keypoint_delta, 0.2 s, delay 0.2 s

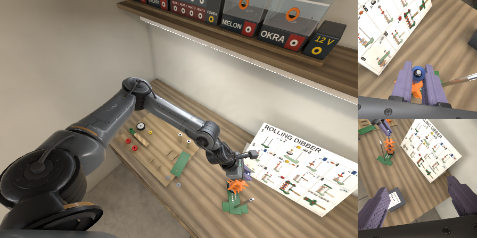R 535 284 -210, -9 69 72, 85 -32 42, 94. L 280 624 189, 69 71 -14, -20 0 -98, 20. Base. Camera 837, 0 79 61, 100 0 0

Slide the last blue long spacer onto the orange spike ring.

L500554499501499511497499490 B500500500
